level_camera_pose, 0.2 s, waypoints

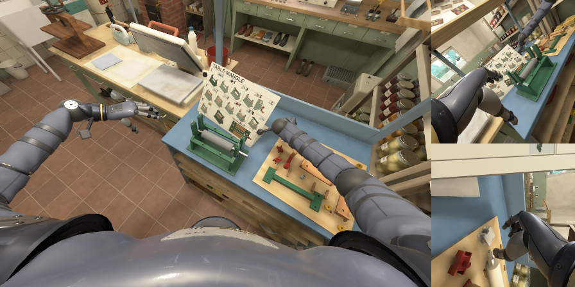R 389 676 480, 58 81 -10, 17 0 99, 35, tips 15 12 124, 15 81 126, 6 44 74, -10 40 66, -22 39 59. L -282 495 398, 41 90 15, -84 44 -33, 96, tips 15 12 123, 21 -106 124, 4 -106 125, -13 -107 122, -28 -104 102. Base. Camera 747, 0 85 52, 100 0 0
R597669370558581490517500599035t500500500i500500500m500500500r500500500l500500500 L430624349541590515416544467096t500500500i500500500m500500500r500500500l500500500 B500500500

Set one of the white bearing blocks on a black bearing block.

hold
